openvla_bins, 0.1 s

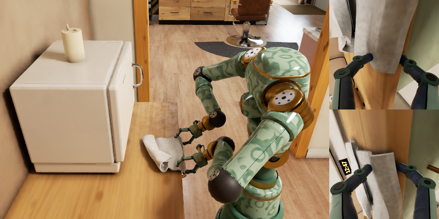R 58 120 1178, -82 49 30, 57 70 42, 27, tips 0 -19 96, 0 19 97. L 59 207 1040, -82 48 30, 57 70 43, 29, tips 0 22 96, 0 -18 97. Camera 1603, 0 -85 -52

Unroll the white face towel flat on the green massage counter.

129 129 128 128 128 128 20 128 130 127 128 126 127 128 128 128 128 128 128 68 128 126 128 128 128 128
